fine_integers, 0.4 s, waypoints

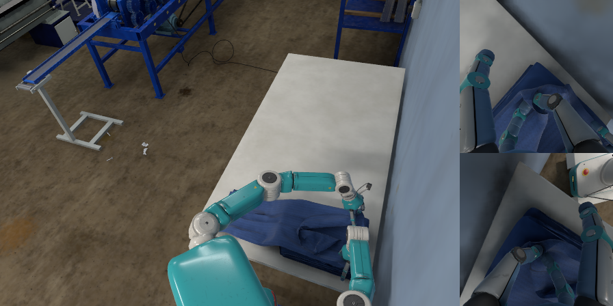R 532 42 86, 3 -2 -100, -49 87 -4, 1, tips 0 3 121, 76 0 122, 0 17 121, -75 0 122. L 685 203 115, 34 -25 -91, 60 -69 41, 0, tips 0 -3 121, 75 0 122, 0 -16 121, -75 0 122. Base. Camera -13 -364 1425, 20 65 -74, 91 -40 -11
53172,4245,8614,-7947,30138,-488,89,0,304,12104,7575,0,12196,0,1733,12087,-7527,0,12180,68521,20278,11504,25730,9906,3253,7,0,-253,12098,7505,0,12174,0,-1601,12079,-7535,0,12181,0,0,0

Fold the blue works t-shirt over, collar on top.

53121,4323,9667,-8257,29714,-1353,0,0,859,11758,7589,0,12194,0,922,11778,-7532,0,12175,68525,20272,11490,25730,9906,3254,0,0,-1194,11458,7544,0,12176,0,-149,11319,-7583,0,12144,0,-3,0
